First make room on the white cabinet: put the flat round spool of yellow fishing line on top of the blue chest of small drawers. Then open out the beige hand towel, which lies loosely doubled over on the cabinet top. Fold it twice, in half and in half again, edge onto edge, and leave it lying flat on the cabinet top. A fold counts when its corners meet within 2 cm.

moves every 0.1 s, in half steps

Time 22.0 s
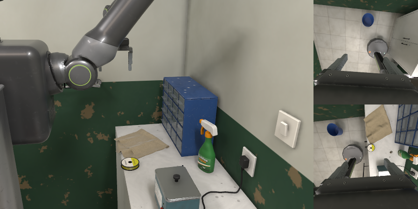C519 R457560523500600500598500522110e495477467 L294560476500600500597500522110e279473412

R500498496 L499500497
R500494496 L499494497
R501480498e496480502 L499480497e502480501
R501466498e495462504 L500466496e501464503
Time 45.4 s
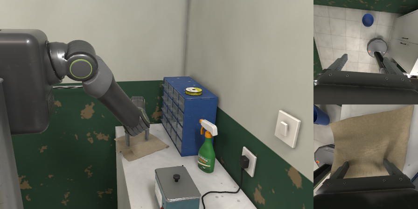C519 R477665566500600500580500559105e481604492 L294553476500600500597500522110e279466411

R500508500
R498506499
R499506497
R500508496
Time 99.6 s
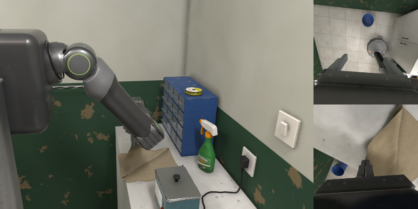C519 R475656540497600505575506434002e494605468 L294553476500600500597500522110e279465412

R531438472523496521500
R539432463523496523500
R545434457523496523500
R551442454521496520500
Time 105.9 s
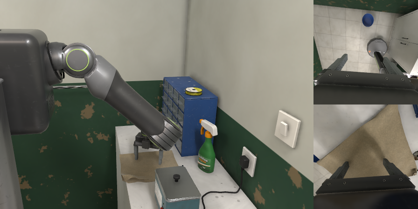C519 R493665520500600500595500470105e508595450 L294553476500600500597500522110e279465412

R498508499
R498508499
R499508497
R499498497
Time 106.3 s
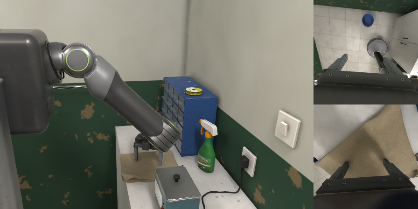C519 R493667520500600501595500470105e507596450 L294553476500600500597500522110e279465412

hold
hold
hold
hold
hold
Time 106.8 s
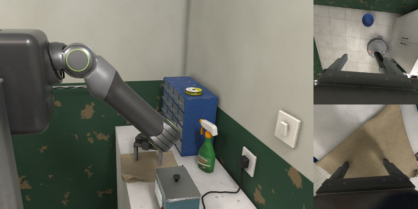C519 R493667520500600500595500470105e507596450 L294553476500600500597500522110e279465412

R500500500
R501502503
R498502515
R493502526
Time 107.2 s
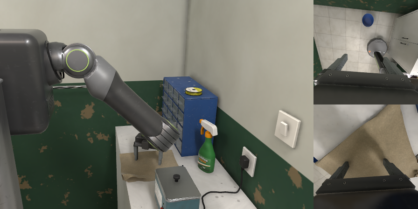C519 R492667523500600500595500470105e506597451 L294553475500600500597500522110e279465412

R492502533
R493502535
R492502537
R492502537500500500500
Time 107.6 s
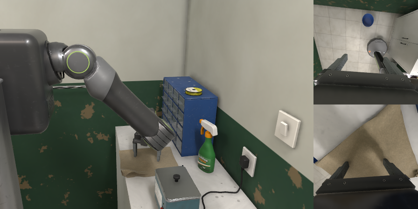C519 R490667531500600500595500470105e502600458 L294553476500600500597500522110e279465412

R492502537
R492502537
R494502534
R499502532
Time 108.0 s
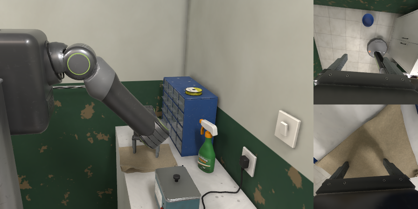C519 R489667539500600500595500470105e499602466 L294553476500600500597500522110e279465412

R505502531
R508502526
R508502521
R507500519
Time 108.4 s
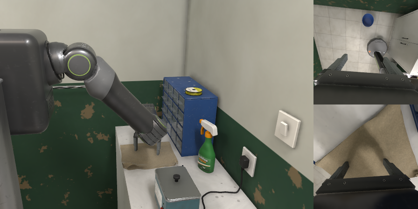C519 R491667544500600500595500470105e497602471 L294553476500600500597500522110e279465412

R505492510
R501480503
R495462501500506500500
R488450504500514500500
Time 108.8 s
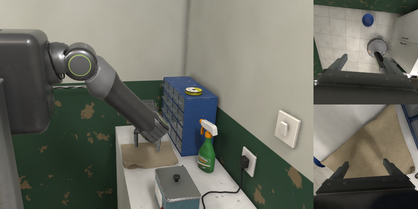C519 R490661546500600500594500467105e498601473 L294553476500600500597500522110e279465412

R478448510500522500500
R469452512498530499493
R468462514498534499500
R467472515501534498481
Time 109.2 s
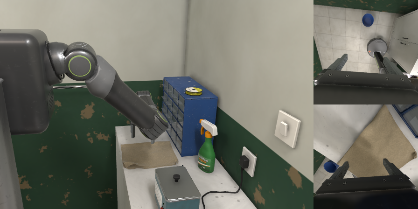C519 R484652549501600499584499446105e498599477 L294553476500600500597500522110e279465412

R468484514500534500500
R467494513500534500469
R469498512500534500500
R469496512502534501486
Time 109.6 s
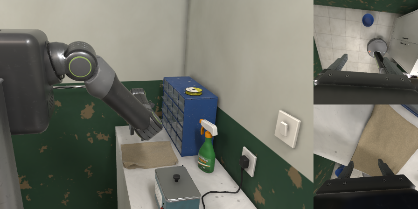C519 R477651552500600499567499426067e493602481 L294553476500600500597500522110e279465412

R469496512500534500500
R469496512500534500489
R471496513502534501500
R469498512502534501488
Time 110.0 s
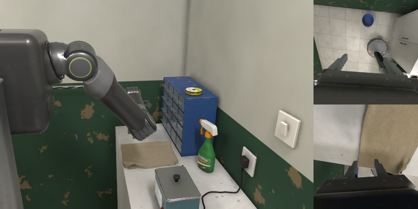C519 R471650555500600500548500412051e487604484 L294553476500600500597500522110e279466412

R469498512501532498500
R472496511500532500495
R479496508500526500500
R482498506500520500500
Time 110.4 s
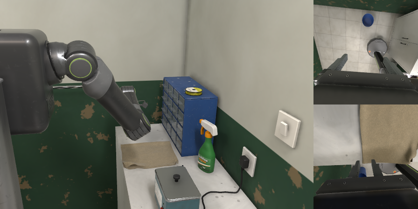C519 R465650558500600500525500403034e482606487 L294553476500600500597500522110e279466412

hold
hold
R501498498
hold
R501498498502500501497
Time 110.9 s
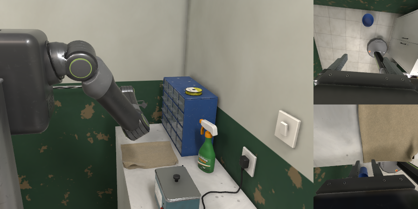C519 R464650559500600500522500402034e481607488 L294553476500600500597500522110e279466411

R502500492502496501500
R504502482500490500500
R509504466500482500500
R514504454500474500500
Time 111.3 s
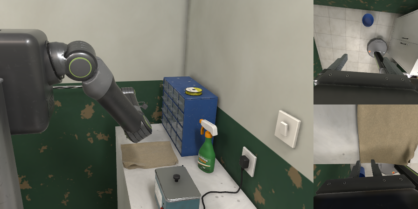C519 R466651554500600500532500405031e483607484 L294553476500600500597500522110e279466411

R515506448500470500491
R516508447500470500486
R516508447500470500500
R513506447500468500494
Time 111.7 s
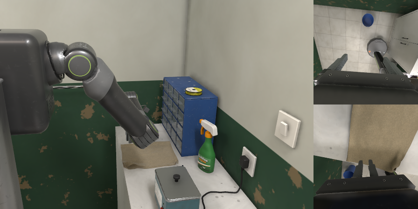C519 R469652544500600500551500414017e489607474 L294553476500600500597500522110e279466412

R513508447500468500500
R516508447500468500497
R516508447500468500500
R516508447500470500493
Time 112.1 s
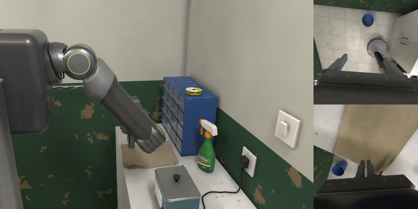C519 R473655531500600500573500431000e496606463 L294553476500600500597500522110e279465412

R515506448500470500500
R513506452499474502500
R510504464500480500500
R506502478500488500500
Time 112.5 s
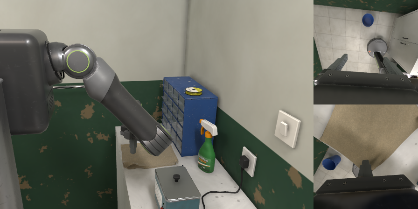C519 R475656522500600501584501445000e501602454 L294553476500600500597500522110e279465412

R502500489500494500500
R500500496
hold
hold
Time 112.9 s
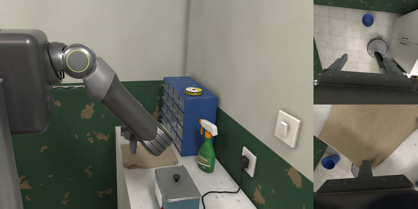C519 R475656521500600500585500447000e501602452 L294553476500600500597500522110e279465412

R502508497
R504520493
R505530491
R507534492
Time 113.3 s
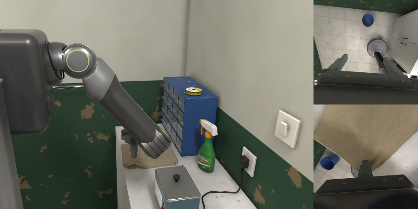C519 R476661521500600500585501447000e500603451 L294553476500600500597500522110e279465412

R507532492
R505528491
R501516487
R493504481
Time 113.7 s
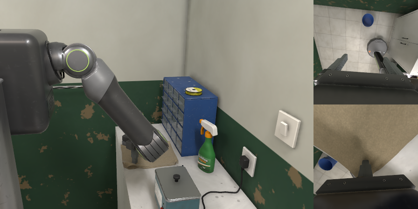C519 R477666518500600500585500447000e497605448 L294553476500600500597500522110e279465412

R486498477
R483498473
R484498472
R484498472
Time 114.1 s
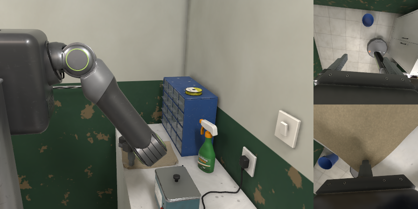C519 R474666513500600501585500447000e496606444 L294553476500600500597500522110e279465412

R484500472
R484500472
R484498472
R484498472
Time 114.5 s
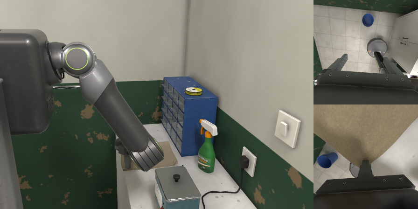C519 R470666507500600500585500447000e493607438 L294553476500600500597500522110e279465412

R484498472
R486498473
R489486479
R494472487498502499500
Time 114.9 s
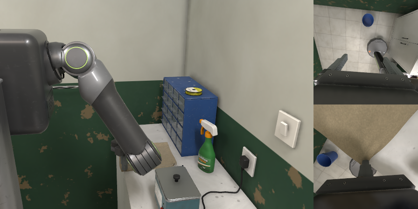C519 R468665503500600501585501447000e492608433 L294553476500600500597500522110e279465412

R497456505498506499500
R498444527498512499510
R498446546498520499506
R498456562498526499510
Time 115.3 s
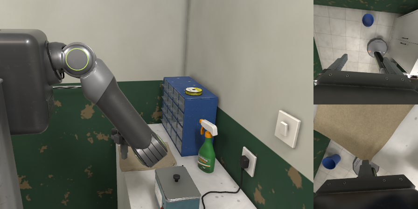C519 R467653510501600499577499437000e496606442 L294553476500600500597500522110e279465412

R496476575500530500500
R497494585500534500512
R496500587500534500500
R496500587503534499521
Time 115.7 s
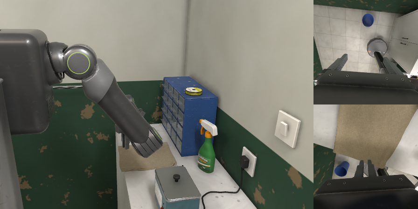C519 R466652526500600498562498421012e493608460 L294553476500600500597500522110e279465412

R496502587503534499500
R496502587502534501507
R496500584502534501500
R495500581503534499504
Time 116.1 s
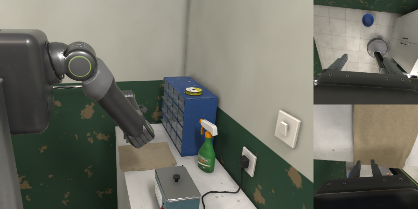C519 R465652548500600499536499407034e486609477 L294553476500600500597500522110e279465412

R497500571503530499500
R498498553503522499500
R500498528503512499500
hold
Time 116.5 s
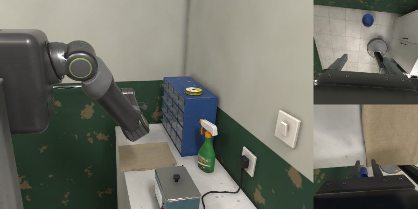C519 R465652558500600500522500402034e481607487 L294553476500600500597500522110e279466411

R499498497500500500500
hold
hold
hold
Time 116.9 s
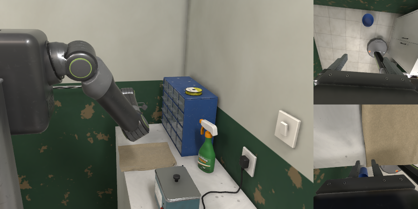C519 R465652558500600500522500402034e480607487 L294553476500600500597500522110e279466411

hold
R493514489
R486530480500498500500
R486540477498498499500
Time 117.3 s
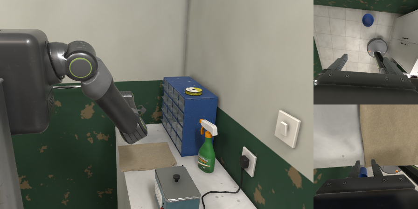C519 R463656556500600500523500403034e479609485 L294553476500600500597500522110e279466411

R488544481498498499500
R493538489
R496526495
R501512498
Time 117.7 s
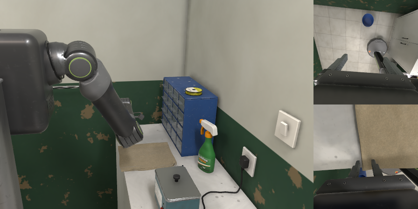C519 R461664554501600499524499403034e475612483 L294553476500600500597500522110e279466412

hold
hold
hold
R499500497
R498502499
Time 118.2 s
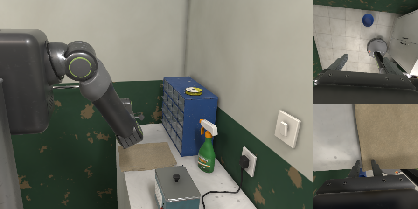C519 R462665554501600499524499403034e475612483 L294553476500600500597500522110e279466412

R498504499
R500504500
R501504498
R501504498
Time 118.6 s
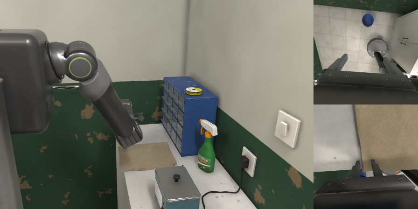C519 R461666554501600499524499403034e475612483 L294553476500600500597500522110e279466412

R499504497
R499504497
R501506498
R501506498
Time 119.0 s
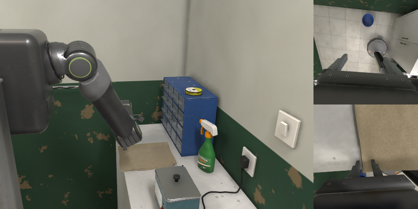C519 R461667554500600499524499403034e474612483 L294553476500600500597500522110e279466412

R501498498
hold
hold
hold
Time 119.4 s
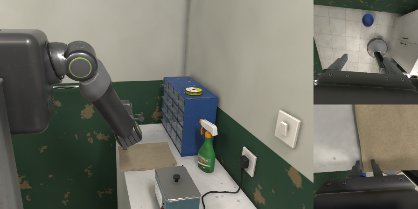C519 R461667554500600499524499403034e474612483 L294553476500600500597500522110e279465412

hold
hold
R499500497
R499500497499500502492
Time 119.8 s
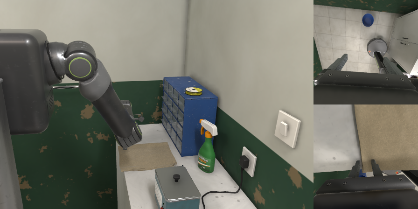C519 R461667554500600499524499403034e474612483 L294553476500600500597500522110e279466412

R500500496
R502500492500500500485
R502500489
R502500489500500500490
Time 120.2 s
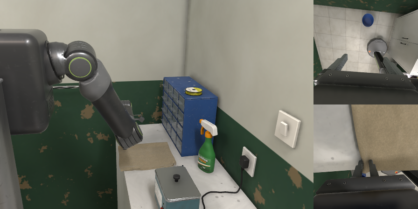C519 R462667553500600498524498403019e475612482 L294553476500600500597500522110e279466412

R503500490
R503500490500500500493
R502500489
R502502489
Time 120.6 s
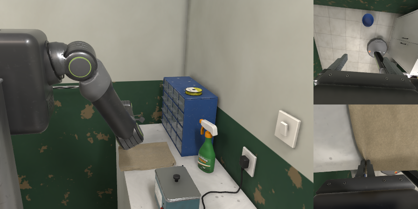C519 R462667551500600498524498403006e476613480 L294553476500600500597500522110e279465412

R503502490
R503502490
R501500494500500500495
hold
